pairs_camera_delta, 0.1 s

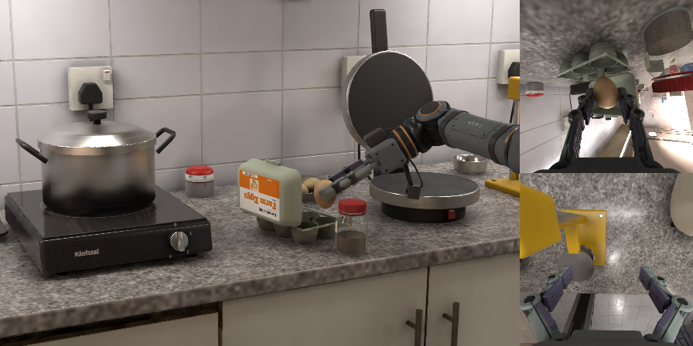R 672 -131 1904, 0 98 22, 90 -9 42, 106. L 124 29 1568, -85 52 5, 3 15 -99, 40. Camera 467, 0 -98 -22

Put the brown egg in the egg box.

R: position x=+0 y=+0 z=+0 rotation rx=+0.0 ry=+0.0 rz=+0.0 | L: position x=+0 y=+14 z=+3 grip=-5
